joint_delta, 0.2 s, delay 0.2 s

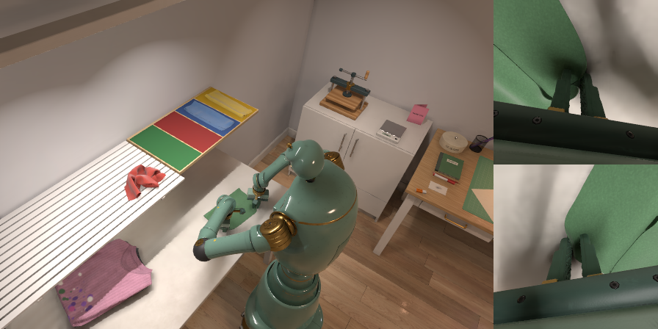R joints 63 35 -90 116 85 -101 -10, 355 -110 793, 2 2 -100, 82 57 3, 14. L joints 62 33 -85 108 88 -102 -39, 396 112 793, 1 -2 -100, -57 82 -2, 14. Torso joints 319. Base. Camera -210 963 2302, 37 -61 -70, -81 -58 8

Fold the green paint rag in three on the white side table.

R503491501483505501492489 L499491501488498504494487 B500500500
